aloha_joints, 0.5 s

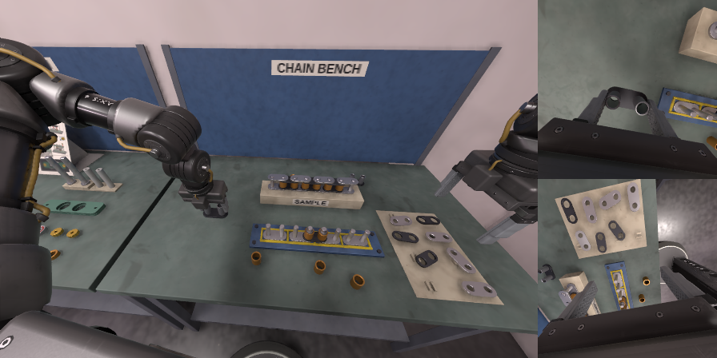R joints 144 42 -129 117 -74 34 -124, 448 -331 261, 0 0 -100, -98 -18 0, 110. L joints 120 37 -117 134 -71 -2 11, 452 258 130, 24 3 -97, 13 -99 0, 66. Torso joints 707. Base. Camera 133 18 561, 74 15 -66, 20 -98 0
[2.086, 0.649, -2.038, 2.341, -1.238, -0.041, 0.192, 0.60, 2.508, 0.729, -2.252, 2.042, -1.284, 0.588, -2.156, 1.00, 0.707, 0.000, 0.000, 0.000]

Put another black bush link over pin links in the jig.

[2.091, 0.332, -1.982, 2.250, -1.189, 0.025, 0.422, 0.51, 2.507, 0.733, -2.253, 2.045, -1.283, 0.585, -2.155, 1.00, 0.709, 0.000, 0.000, 0.000]
